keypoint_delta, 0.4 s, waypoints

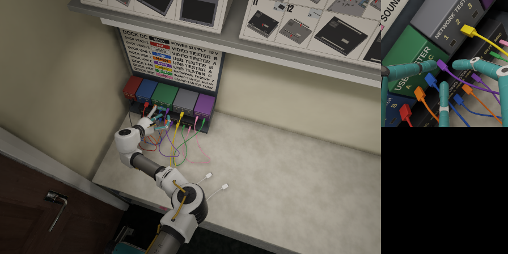R -123 927 561, 42 53 74, -3 82 -57, 31, tips 0 -20 200, 18 11 199, -21 12 200. Base. Camera 1097, 1 88 47, 100 -1 0

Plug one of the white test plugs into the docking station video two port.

R498494498499504497500496502t500500500i500500500m504499500 B500501500
